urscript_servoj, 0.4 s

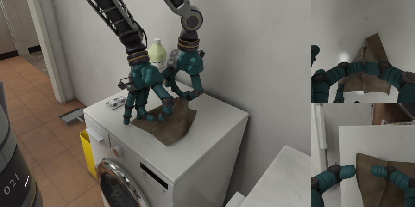R joints -56 84 -1 69 -43 66 -53, 552 332 940, 29 -44 -85, -65 56 -51, 34, tips 0 -33 208, 37 163 207, 0 30 211, -37 162 209. L joints 29 45 5 91 -37 42 137, 665 502 946, -3 3 -100, 70 -71 -4, 0, tips 0 16 207, 37 -125 232, 0 -11 211, -37 -124 232. Torso joints 236. Camera 541 -377 1506, 0 83 -56, 100 0 0
servoj([-0.9712, 1.4604, -0.0250, 1.2055, -0.7508, 1.1577, -0.9224]) # right
rq_move(212) # right
set_thumb([0.000, -0.033, 0.208]) # right
set_index([0.037, 0.163, 0.207]) # right
set_middle([0.000, 0.030, 0.211]) # right
set_ring([-0.037, 0.162, 0.209]) # right
servoj([0.4985, 0.7819, 0.0887, 1.5879, -0.6534, 0.7363, 2.3993]) # left
rq_move(255) # left
set_thumb([0.000, 0.016, 0.207]) # left
set_index([0.037, -0.125, 0.232]) # left
set_middle([0.000, -0.011, 0.211]) # left
set_ring([-0.037, -0.124, 0.232]) # left
set_torso([0.236])

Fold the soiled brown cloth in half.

servoj([-1.0299, 1.4868, -0.0103, 1.1953, -0.7337, 1.1983, -0.8810]) # right
rq_move(210) # right
set_thumb([0.000, -0.033, 0.209]) # right
set_index([0.037, 0.164, 0.207]) # right
set_ring([-0.037, 0.176, 0.195]) # right
servoj([0.5117, 0.8321, 0.0460, 1.5926, -0.6981, 0.6841, 2.4243]) # left
set_thumb([0.000, 0.012, 0.205]) # left
set_index([0.037, -0.124, 0.232]) # left
set_middle([0.000, -0.003, 0.207]) # left
set_ring([-0.037, -0.124, 0.233]) # left
